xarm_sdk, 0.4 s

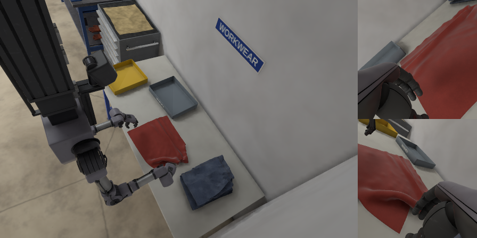R 468 -248 917, 6 10 -99, 71 69 11, 33, tips 15 23 125, 23 71 126, 5 71 125, -13 71 121, -33 72 109. L 396 212 882, 2 -1 -100, -99 10 -2, 33, tips 15 -23 124, 23 -70 125, 5 -71 125, -13 -71 122, -33 -71 109. Base. Camera 53 -693 2415, 39 44 -81, 86 -48 16
right.set_servo_cartesian([468.0, -248.3, 916.7, 173.6, -1.6, 134.6])
right.set_gripper_position(295)
right.move_thumb(15.1, 22.7, 124.6)
right.move_index(22.6, 71.0, 125.8)
right.move_middle(5.0, 71.0, 125.2)
right.move_ring(-12.9, 71.2, 121.5)
right.move_little(-33.2, 71.7, 109.4)
left.set_servo_cartesian([396.0, 212.3, 882.5, -179.0, -0.2, -95.8])
left.set_gripper_position(290)
left.move_thumb(14.7, -23.1, 124.1)
left.move_index(22.6, -70.5, 125.0)
left.move_middle(5.0, -71.2, 125.4)
left.move_ring(-12.9, -71.2, 121.7)
left.move_little(-33.2, -71.4, 109.4)
base.move(0.0, 0.0, 0.0)

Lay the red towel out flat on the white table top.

right.set_servo_cartesian([481.7, -220.6, 886.0, 179.7, -0.2, 125.3])
right.move_thumb(15.1, 22.4, 124.6)
right.move_index(22.8, 70.5, 125.4)
right.move_middle(5.0, 70.8, 125.1)
right.move_ring(-13.3, 71.1, 121.5)
right.move_little(-33.0, 71.5, 109.4)
left.set_servo_cartesian([384.8, 205.8, 868.1, -179.9, -0.1, -93.3])
left.move_thumb(14.8, -23.4, 124.2)
left.move_index(22.3, -70.6, 124.9)
left.move_middle(5.0, -70.6, 125.3)
left.move_ring(-12.6, -71.2, 121.7)
left.move_little(-33.6, -71.5, 109.4)
base.move(0.2, 0.1, 0.0)
